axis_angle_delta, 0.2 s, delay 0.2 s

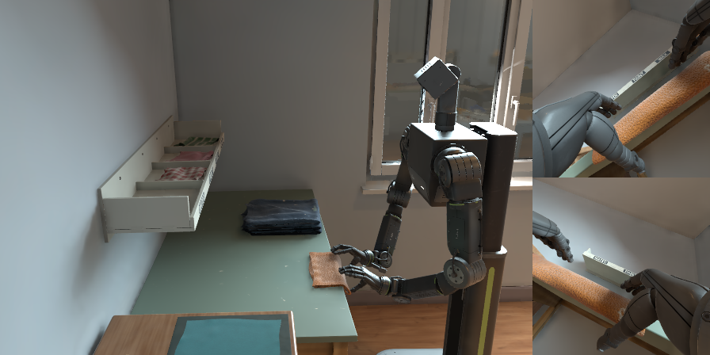R 371 -94 -13, 86 41 -31, 34 0 94, 81, tips 13 -9 104, 17 85 106, 3 88 105, -11 89 102, -23 86 87. L 368 46 -11, 94 -5 -34, -34 0 -94, 81, tips 12 8 104, 18 -87 105, 3 -88 105, -10 -88 102, -23 -86 87. Base. Camera 611 1536 867, 2 -95 -31, -100 -1 -2

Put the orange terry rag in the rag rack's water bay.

right position: 2.1 0.0 1.6; rotation: -0.55 0.76 -0.35 0.1; gripper: 8.1; thumb: 0.0 0.1 0.0; index: 0.0 0.2 0.0; middle: 0.0 0.0 0.0; ring: 0.0 -0.1 0.0; little: 0.0 0.0 0.0
left position: 2.0 0.0 1.6; thumb: 0.0 0.0 0.0; index: 0.0 0.0 0.0; middle: 0.0 0.0 0.0; ring: 0.0 0.0 0.0; little: 0.0 0.0 0.0
base: 0.0 0.0 0.0
